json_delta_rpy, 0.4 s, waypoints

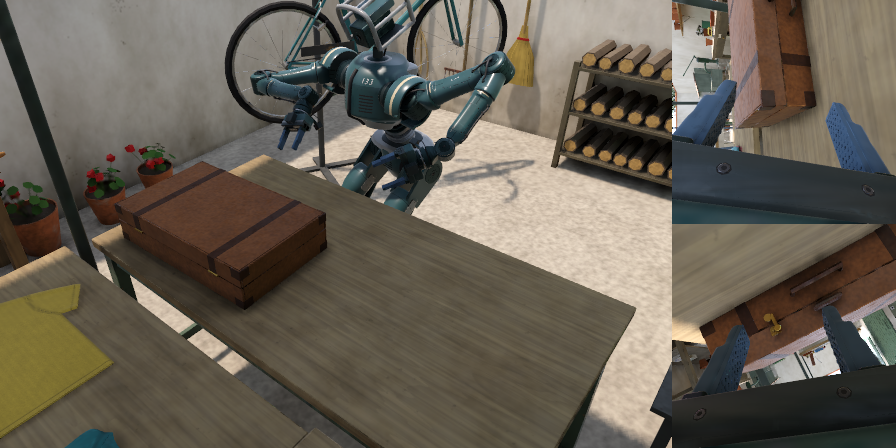R 425 -6 148, 69 38 -61, -27 92 28, 65. L 326 404 180, 81 -46 -36, -31 19 -93, 80. Base. Camera 1261 1566 1013, -45 -69 -56, -83 56 -2

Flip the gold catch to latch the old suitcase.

{"done": true}
